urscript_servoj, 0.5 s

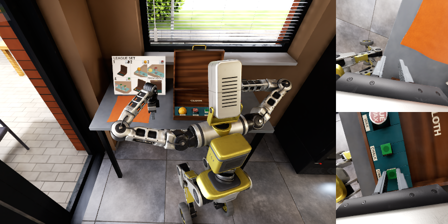R joints 133 62 -111 140 -65 69 2, 288 -142 52, 10 30 -95, 95 -31 0, 24. L joints 147 71 -122 121 -64 101 -53, 323 302 96, 0 0 -100, 98 -18 0, 35. Torso joints 221. Base. Camera -440 428 860, 69 -21 -69, -29 -96 -1
servoj([2.3206, 1.0812, -1.9330, 2.4458, -1.1317, 1.1994, 0.0411]) # right
rq_move(200) # right
servoj([2.5613, 1.2380, -2.1296, 2.1141, -1.1140, 1.7573, -0.9199]) # left
rq_move(174) # left
set_torso([0.221])
set_base([0.000, 0.000, 0.0000])

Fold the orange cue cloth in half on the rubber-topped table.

servoj([2.3775, 1.0603, -1.9280, 2.4194, -1.0655, 1.2166, 0.0306]) # right
rq_move(168) # right
servoj([2.5627, 1.2395, -2.1291, 2.1142, -1.1137, 1.7590, -0.9206]) # left
